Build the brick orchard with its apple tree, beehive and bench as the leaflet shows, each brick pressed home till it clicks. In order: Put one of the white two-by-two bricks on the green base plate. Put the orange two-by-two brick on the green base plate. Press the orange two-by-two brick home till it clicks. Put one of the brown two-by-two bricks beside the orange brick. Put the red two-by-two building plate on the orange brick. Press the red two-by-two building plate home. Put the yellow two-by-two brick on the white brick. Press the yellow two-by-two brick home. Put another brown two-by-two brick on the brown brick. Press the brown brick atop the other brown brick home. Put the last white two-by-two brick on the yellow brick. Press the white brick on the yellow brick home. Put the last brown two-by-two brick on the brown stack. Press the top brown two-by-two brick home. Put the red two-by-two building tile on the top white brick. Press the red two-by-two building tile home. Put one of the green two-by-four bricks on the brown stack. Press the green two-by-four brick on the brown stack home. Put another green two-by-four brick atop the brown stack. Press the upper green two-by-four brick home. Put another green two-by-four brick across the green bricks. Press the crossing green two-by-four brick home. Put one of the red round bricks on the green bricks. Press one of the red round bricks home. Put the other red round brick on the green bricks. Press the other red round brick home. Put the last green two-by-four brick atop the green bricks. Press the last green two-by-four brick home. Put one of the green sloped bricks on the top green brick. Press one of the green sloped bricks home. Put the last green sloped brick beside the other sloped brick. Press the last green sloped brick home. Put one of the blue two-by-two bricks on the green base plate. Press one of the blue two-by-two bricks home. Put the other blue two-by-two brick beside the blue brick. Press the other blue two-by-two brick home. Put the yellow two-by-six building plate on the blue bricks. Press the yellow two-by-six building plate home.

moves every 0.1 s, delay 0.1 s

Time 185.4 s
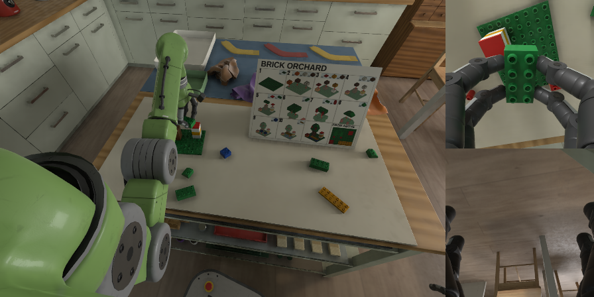C552 R648672241519598495528500596126t518426647i518574647m482574647r482426647e561636226 L465629384499600500459500409027t519522646i518479646m482479646r482522646e458588310 E524552

B478550500
B476555501
B474559501
B473562500
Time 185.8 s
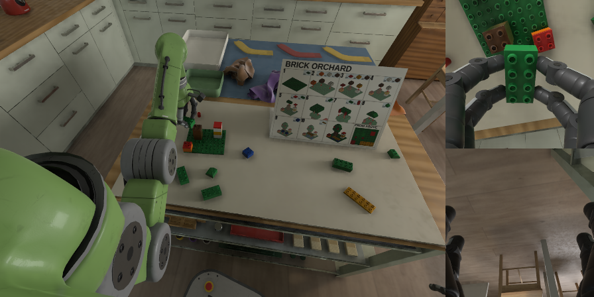C552 R649671241520598495528500596126t518426647i518574647m482574647r482426647e566636226 L466629384500600500459500409027t519522646i518479646m482479646r482522646e462588310 E524552

B473563500
B473563500
B474560501
B475556500
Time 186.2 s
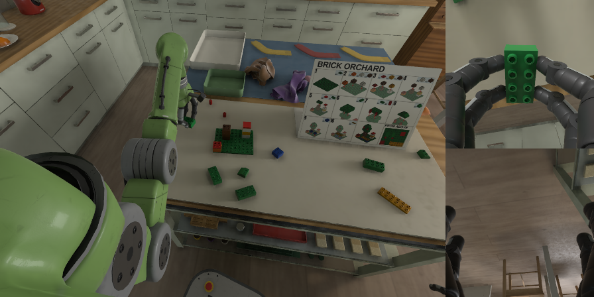C552 R649671241520598494528500596126t518426647i518574647m482574647r482426647e563636226 L466629384500600500459500409027t519522646i518479646m482479646r482522646e459588310 E524552

B478550500
B481543500
B485534501
B489525500
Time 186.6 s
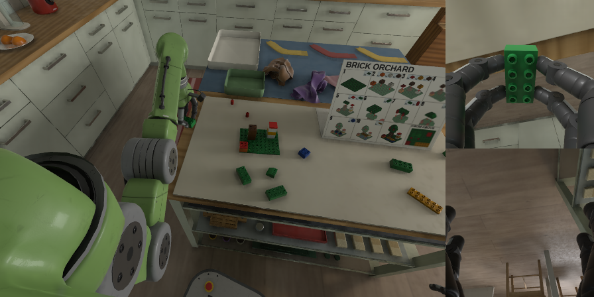C552 R650671241520598494528500596126t518426647i518574647m482574647r482426647e566636226 L467629384500600500459500409027t519522646i518479646m482479646r482522646e462588310 E524552

B494515500
hold
hold
hold
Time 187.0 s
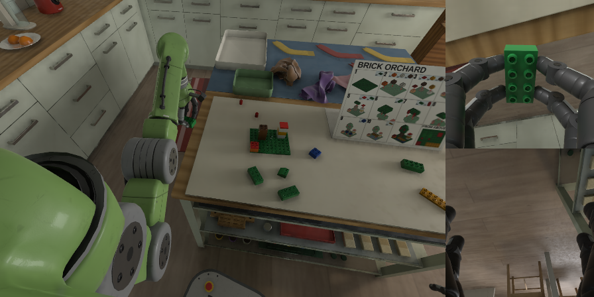C552 R650671241520598494528500596126t518426647i518574647m482574647r482426647e568636226 L467629384500600500459500409027t519522646i518479646m482479646r482522646e464588310 E524552

hold
hold
hold
hold
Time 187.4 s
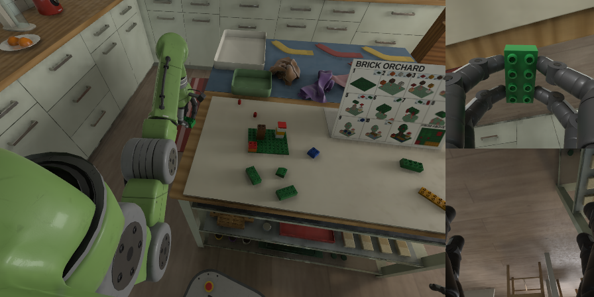C552 R649671241520598495528500596126t518426647i518574647m482574647r482426647e566636226 L466629384500600500459500409027t519522646i518479646m482479646r482522646e462588310 E524552

hold
hold
L506499499500499500500
L514499500500498500500
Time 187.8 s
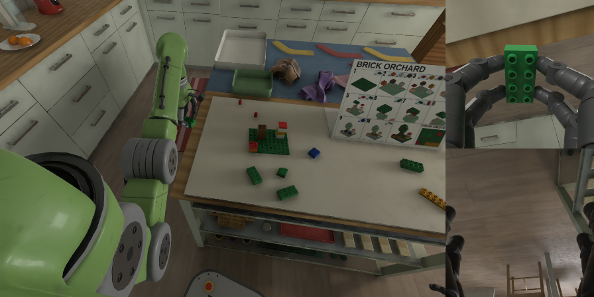C552 R649671241520598494528500596126t518426647i518574647m482574647r482426647e566636226 L466629384500600500459500409027t519522646i518479646m482479646r482522646e463588310 E524552

L527498501500496500500
L541498501500495500500e517499505
L553498502501494499500e522499507
L559498503501492499500e525496508
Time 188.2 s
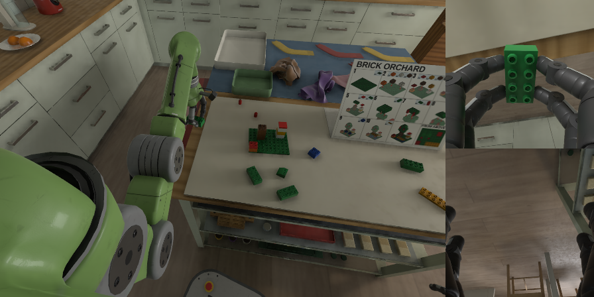C552 R649671241520598494528500596126t518426647i518574647m482574647r482426647e567636226 L477628385500600500464500407027t519522646i518479646m482479646r482522646e467587311 E524552

L561497503500491499500e528491511
L562498503500492499500e530494513
Re501500500 L562499503501492499500e532497513
L562500503501492499500e533494513
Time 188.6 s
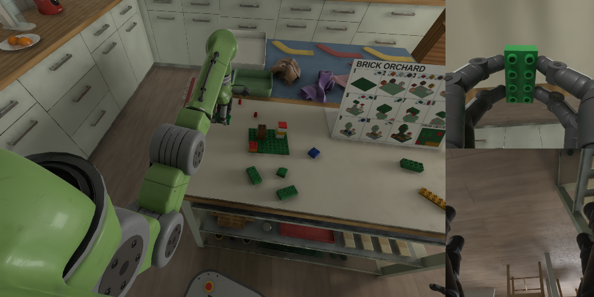C552 R649671241520598494528500596126t518426647i518574647m482574647r482426647e566636226 L506627387500600500476500403027t519522646i518479646m482479646r482522646e482584317 E524552

Re500498500 L561501503501492499500e533494513
Re500498500 L558505503501492499500e533498513
Re500498500 L546511502501493499500e527502510
L533515501501495499500
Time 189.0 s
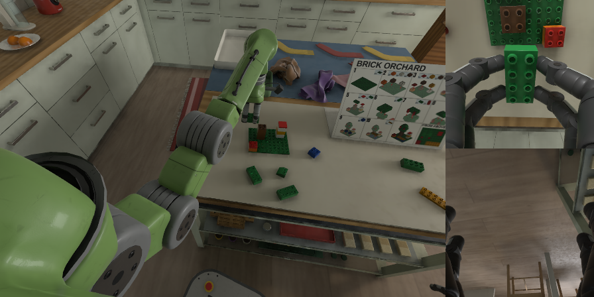C552 R649671241520598494528500596126t518426647i518574647m482574647r482426647e566635226 L529629388500600500487500401027t519522646i518479646m482479646r482522646e492582321 E524552

L517515501
L505512500
L499507500
L498502499501500499500
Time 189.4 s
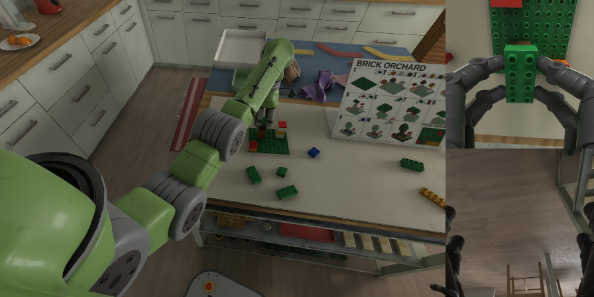C552 R649671241520598494528500596126t518426647i518574647m482574647r482426647e566635226 L538635388500600500491500400027t519522646i518479646m482479646r482522646e498583323 E524552

hold
hold
hold
hold
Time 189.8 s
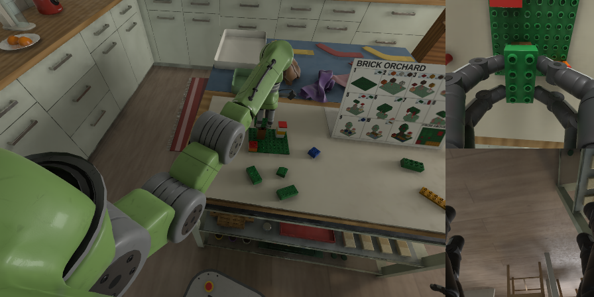C552 R649671241520598494528500596126t518426647i518574647m482574647r482426647e566635226 L538635388501600501491501400027t519522646i518479646m482479646r482522646e497584323 E524552

L498500500
L497500500
hold
hold
hold
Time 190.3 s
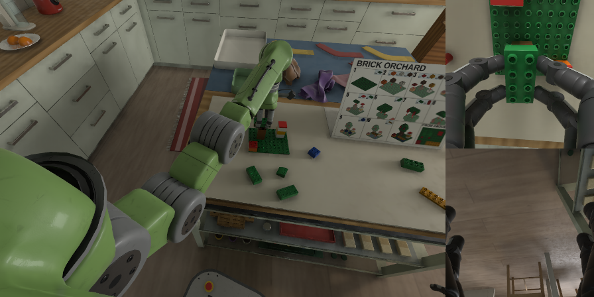C552 R649671241520598494528500596126t518426647i518574647m482574647r482426647e566635226 L538635389501600501491501400027t519522646i518479646m482479646r482522646e497584323 E524552

L500501498499500500500
L502503497
L502502498499500501500
L501501498
L500501499
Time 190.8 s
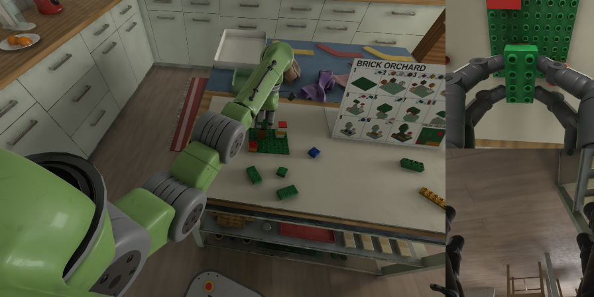C552 R649671241520598494528500596126t518426647i518574647m482574647r482426647e566635226 L539636388500600500491500400027t519522646i518479646m482479646r482522646e498583323 E524552

L499503499
L498503499
L498503499
hold
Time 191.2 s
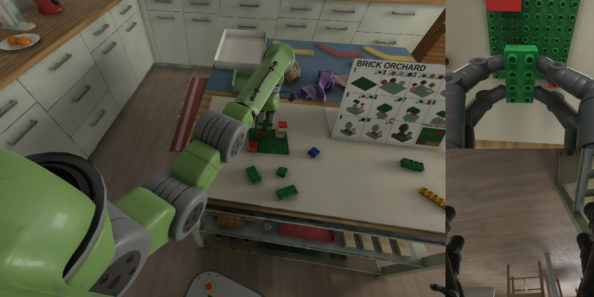C552 R649671241520598494528500596126t518426647i518574647m482574647r482426647e566635226 L539637388500600500491499400027t519522646i518479646m482479646r482522646e498584323 E524552

Lt500490496i500513496m500513496r500487496
hold
hold
Lt500495498i500507498m500506498r500493498
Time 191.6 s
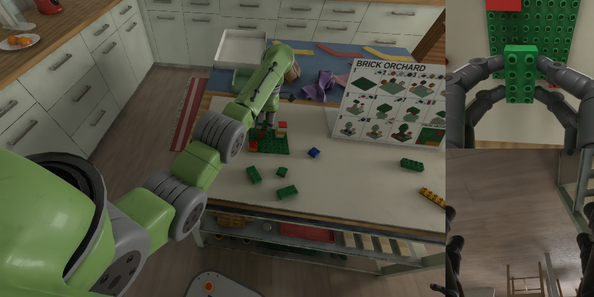C552 R649671241520598495528500596126t518426647i518574647m482574647r482426647e566635226 L539638388500600500491500400027t519522646i518479646m482479646r482522646e498584323 E524552

Lt500500501i500501500m500501500r500500501
Lt500501500i500499500m500499500r500501500
Lt500501500i500498500m500499500r500502500
Lt500502500i500498500m500498500
Lt500503500i500497500m500497500r500503500
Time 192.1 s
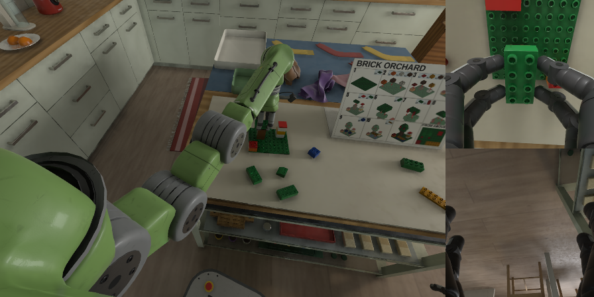C552 R649671241520598494528500596126t518426647i518574647m482574647r482426647e566635226 L539638388500600500491500400031t519524646i518477647m482477647r482524646e498584323 E524552

hold
Li500497500m500497500
L499495499
L499490499
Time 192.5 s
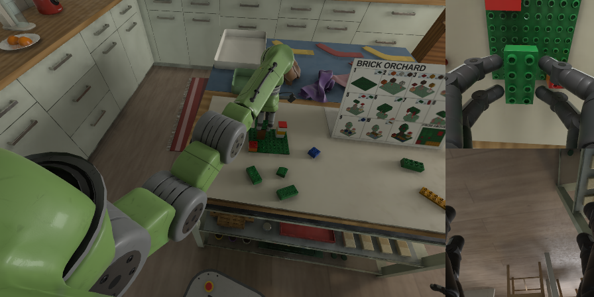C552 R649671241520598494528500596126t518426647i518574647m482574647r482426647e566635226 L539637388500600500491500400037t519526646i518474647m482474647r482527646e498584323 E524552

L499486499500499499500t500496500i500505500m500505500r500495500
L499486499i500505500
L499488499t500496500i500505500m500505500
Lt500496500i500505500m500505500r500495500
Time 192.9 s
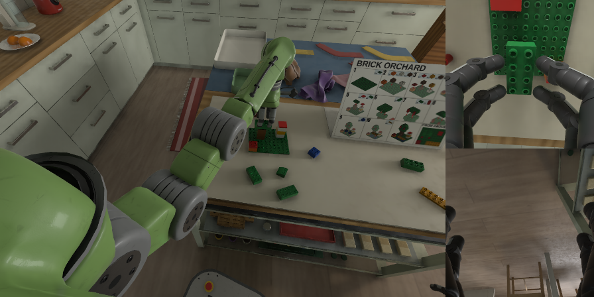C552 R649671241520598494528500596126t518426647i518574647m482574647r482426647e566635226 L539632388500600500492500400029t519523646i518478647m482478647r482522646e498581323 E524552

Lt500496500i500504500r500496500
L498499499t500499500i500503499m500503499r500497499
Lt500495498i500508497m500509497r500492497
Lt500496500i500504500m500505500r500496500
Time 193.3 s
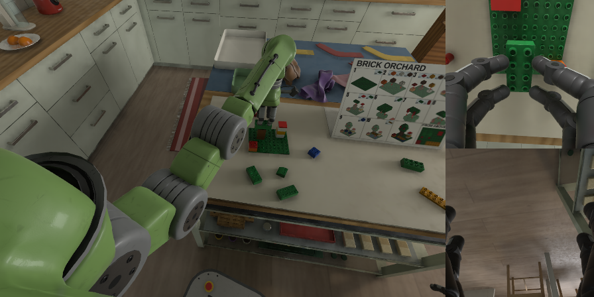C552 R649671241520598494528500596126t518426647i518574647m482574647r482426647e566635226 L539632388500600499492499400020t519519646i518483646m482483646r482517645e498580323 E524552

Lt500497501
Lt500498502i500501502m500502502r500499502
Lt500496501i500504501m500504501r500497501
Lt500495500i500505500m500505500r500496500
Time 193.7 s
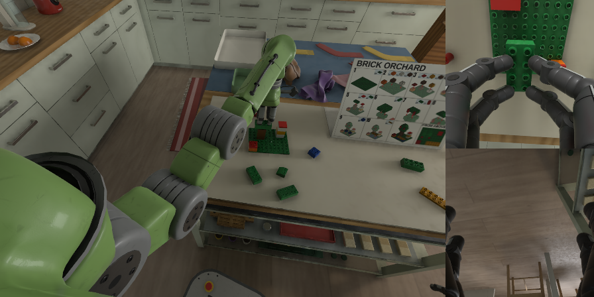C552 R649671241520598494528500596126t518426647i518574647m482574647r482426647e566635226 L539632388500600499492499400012t519514647i518486647m482488647r482514647e498580323 E524552

Lt500494500i500506500m500506500r500495500
Lt500494500i500506500m500506500r500495500
Lt500494500i500505500m500505500r500495500
Lt500495500i500505500r500495500
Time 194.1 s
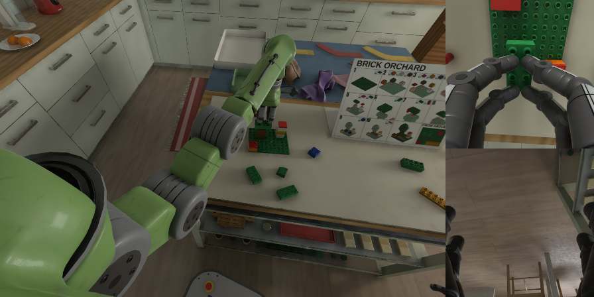C552 R649671241520598494528500596126t518426647i518574647m482574647r482426647e566635226 L539632388500600499492500400000t519507647i518493647m482494647r482509647e498580323 E524552

L499500499t500497498i500505498m500505498r500496498
L499502499t500492496i500512495m500511495r500489495
L499505499t500489495i500516492m500516492r500485493
L499507499t500487494i500519491m500518491r500482492
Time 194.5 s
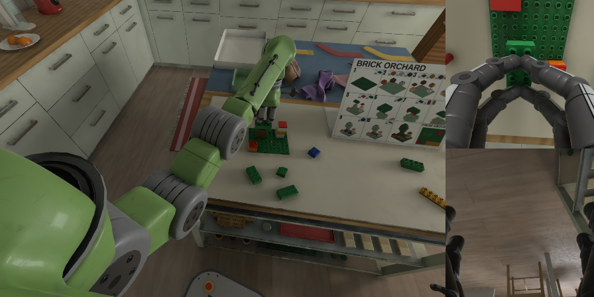C552 R649671241520598494528500596126t518426647i518574647m482574647r482426647e566635226 L539633388500600500492500400000t519505647i518494647m482495647r482507646e498581323 E524552

L499508499
L498510499r500483492
L498511499
hold
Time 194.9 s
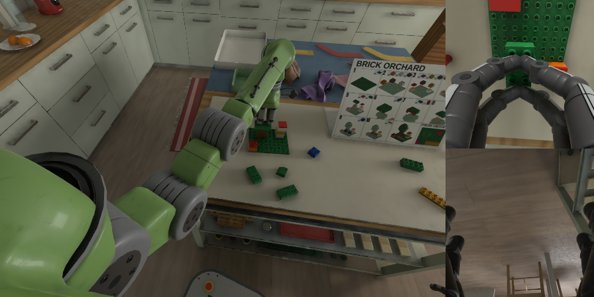C552 R649671241520598495528499596126t518426647i518574647m482574647r482426647e566635227 L539634389501600500492500400000t519505646i518495647m482495647r482506646e499582324 E524552

hold
L498503500
L498497500
L499492499
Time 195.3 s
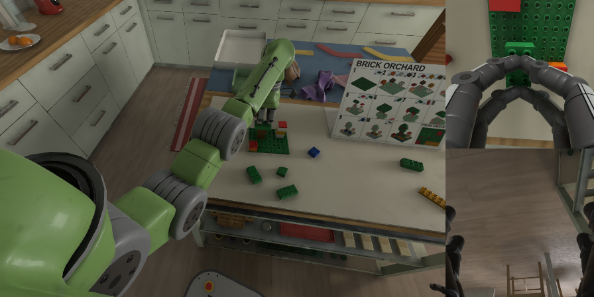C552 R649671241520598494528500596126t518426647i518574647m482574647r482426647e566635226 L539634388500600499492499400000t519505647i518494647m482496647r482506646e498581324 E524552

L499488497501503500500i500517491m500517491r500484492
Re500499500 L500484490501512500500t500497497i500508495m500507495r500493496e501500496
L502483483500521500500t500513500i500490499m500489499r500510500
L505489476500529500500t500518500i500477500m500476500r500522500
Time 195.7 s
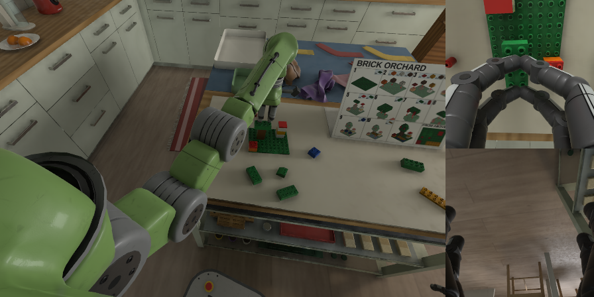C552 R649671241520598494528500596126t518426647i518574647m482574647r482426647e566635226 L540629386500600500481500402000t519506646i518494646m482495646r482507646e498581322 E524552

L506497471500534500500t500521501i500476501m500476501r500523501
L507503468499536500500t500515501
L507505468499537501500t500508500
L507506468499538501500
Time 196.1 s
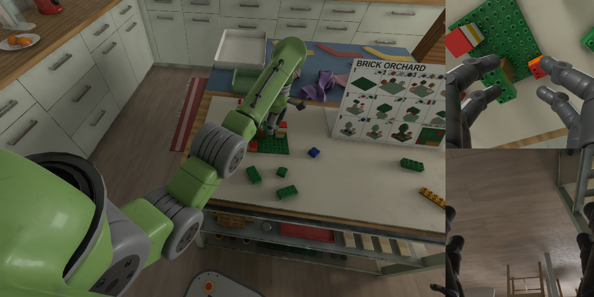C552 R649671241520598494528500596126t518426647i518574647m482574647r482426647e566635226 L543628372501600501432501427043t519529647i518471647m482471647r482529647e498587312 E524552

L506506468499538500500e499509481
Re500502500 L506507468499537500500e497504480
L506508468499537500500e498504480
L507509468499537501500e498507481
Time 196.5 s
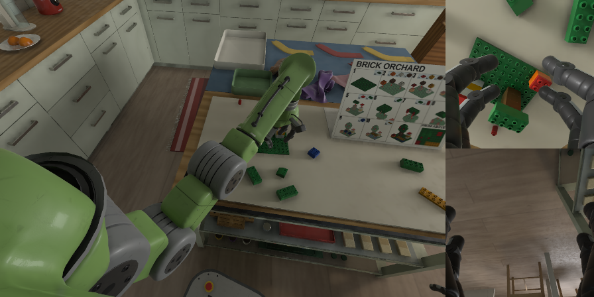C552 R649671241520598494528500596126t518426647i518574647m482574647r482426647e566635226 L546631359501600500404501473045t519530647i518470647m482470647r482530647e497590303 E524552

L507508469500537500500e498507482
L507509469500537500500e497507482
L506509470499537500500e497505483
L506509469499537500500e498506484
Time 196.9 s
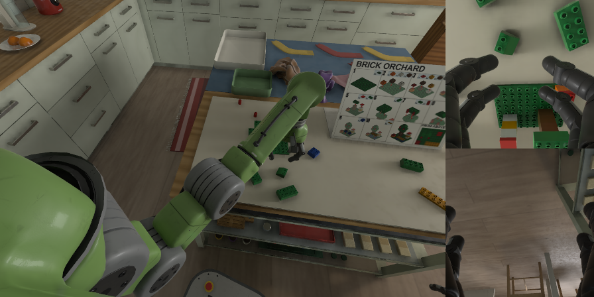C552 R649672241520598494528500596126t518426647i518574647m482574647r482426647e566635226 L550636346500600500404500527045t519530647i518470647m482470647r482530647e495594295 E524552

L506509469500536500500
L506511470500536500500
L507512471500537500500
L506515472499536501500
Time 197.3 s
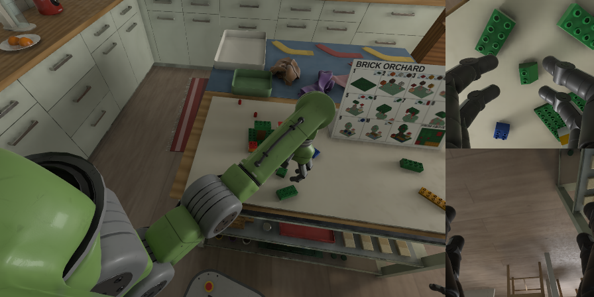C552 R649671241520598494528500596126t518426647i518574647m482574647r482426647e566635226 L553640335501600500427500568045t519530647i518470647m482470647r482530647e494598290 E524552

L505515475499534500500e498512488
L503514482500526500500
L501511489500518500500
L500506494500509500500
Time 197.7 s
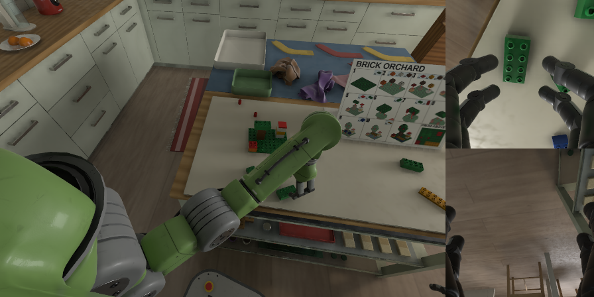C552 R649671241520598495528500596126t518426647i518574647m482574647r482426647e566635226 L555646326500600500465500594045t519530647i518470647m482470647r482530647e493604284 E524552

hold
hold
hold
L498505500
L498510500
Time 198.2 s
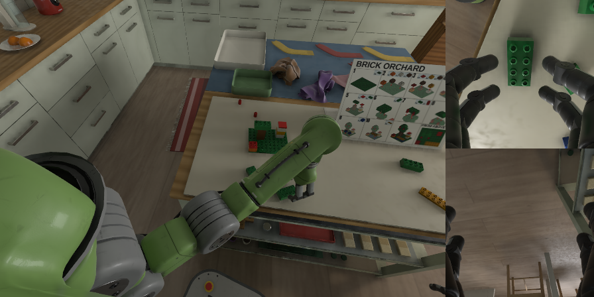C552 R649671241520598495528500596126t518426647i518574647m482574647r482426647e566635226 L555647326500600500467500595045t519530647i518470647m482470647r482530647e493606284 E524552

L498515500
L498516500
L498514499
L498509499
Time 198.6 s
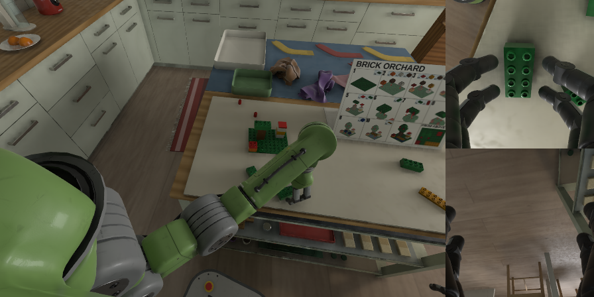C552 R649671241520598495528500596126t518426647i518574647m482574647r482426647e566635226 L555653326500600500467500595045t519530647i518470647m482470647r482530647e493609284 E524552

L499504499
hold
L499499500
Lt500497500i500503500m500503500r500497500
Lt500491500i500509500m500509500r500491500
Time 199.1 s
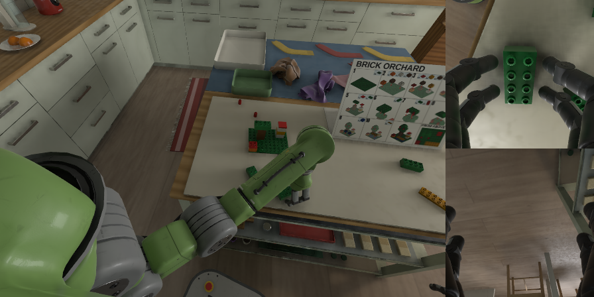C552 R649671241520598495528500596126t518426647i518574647m482574647r482426647e566635226 L555655326500600500467500595044t519530647i518470647m482470647r482530647e492610284 E524552

Lt500493500i500506500m500506500r500494500
Lt500496499i500507498m500507498r500493498
Lt500498500i500502500m500502500r500498500
Lt500498500m500505500r500496500
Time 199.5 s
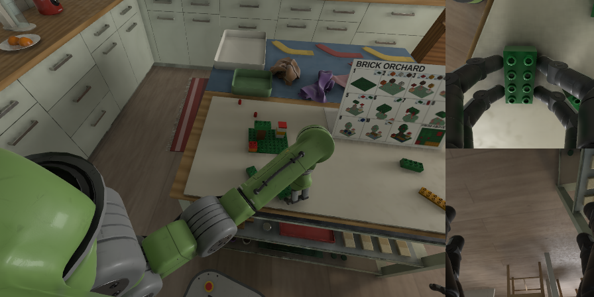C552 R649671241520598494528500596126t518426647i518574647m482574647r482426647e566635226 L555655326500600500467500595030t519523646i518477646m482477646r482523646e492610283 E524552

Lt500497499i500503499m500503499r500497499
Lt500494498i500510497m500509497r500491497
Lt500491497i500514495m500513495r500487495
Li500513496r500488496
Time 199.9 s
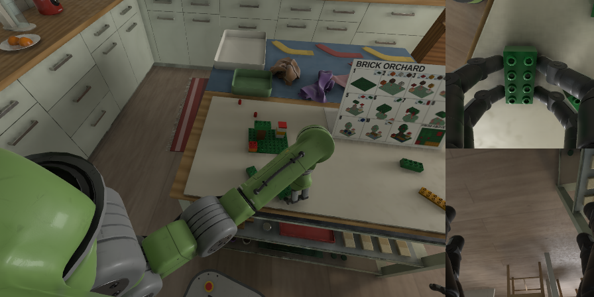C552 R649671241520598495528500596126t518426647i518574647m482574647r482426647e566635226 L555655326500600500467500594028t519522646i518478646m482478646r482522646e492610283 E524552

hold
hold
L499494500
L498487501500499500500
L495477509499493500500
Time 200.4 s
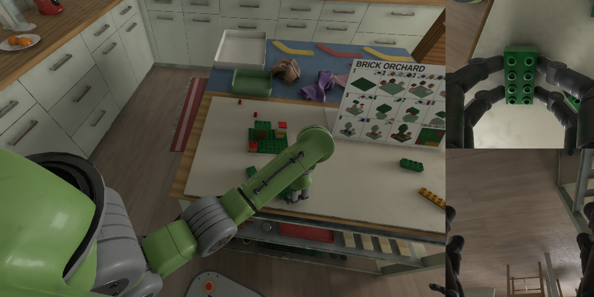C552 R649671241520598494528500596126t518426647i518574647m482574647r482426647e566635226 L555654326500600500467500594027t519521646i518479646m482479646r482522646e493609284 E524552

L492469521499487500500
L488467536500480500500
L484470549500474501500
L482473557500470501500
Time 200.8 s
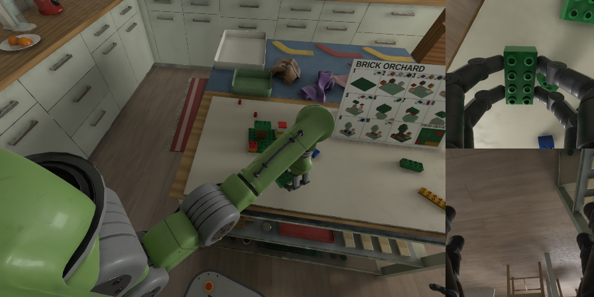C552 R649671241520598495528500596126t518426647i518574647m482574647r482426647e566635226 L551642337500600499447501585027t519521646i518479646m482479646r482522646e494598292 E524552

L481476559500469500500
L480478560500469500500
L479479560500470500500
Re501499500 L480482560501470500500e503480541
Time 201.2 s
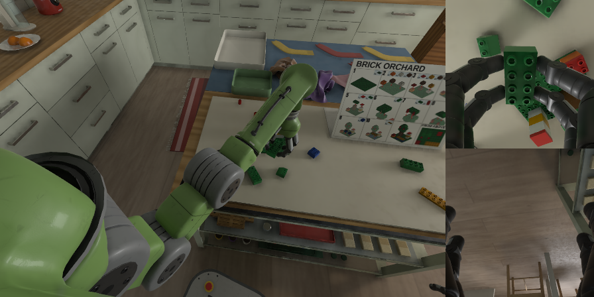C552 R649671241520598495528500596126t518426647i518574647m482574647r482426647e566635226 L545633359500600498418501557027t519521646i518479646m482479646r482522646e496589303 E524552

L480487558501471500500e502485542
Re501500500 L483496549501475499500e500491535
L487505537502480499500
L492510521502488500500
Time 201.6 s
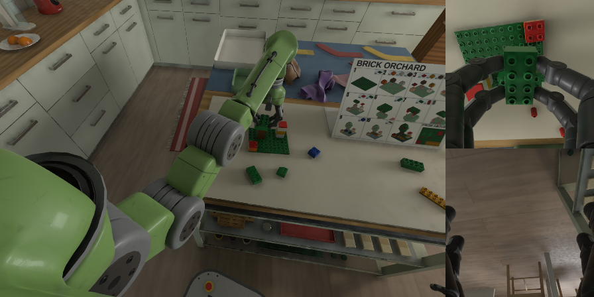C552 R649671241520598494528500596126t518426647i518574647m482574647r482426647e566635226 L537627383500600496402501520027t519521646i518479646m482479646r482522646e496580320 E524552

L496510508502495500500
L500507501
hold
hold
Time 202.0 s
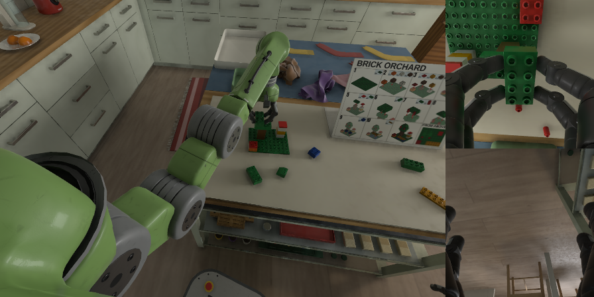C552 R649671241520598495528500596126t518426647i518574647m482574647r482426647e566635226 L535631389500600498400501509027t519521646i518479646m482479646r482522646e496581324 E524552

hold
hold
hold
L498501498500499501500
L498502498
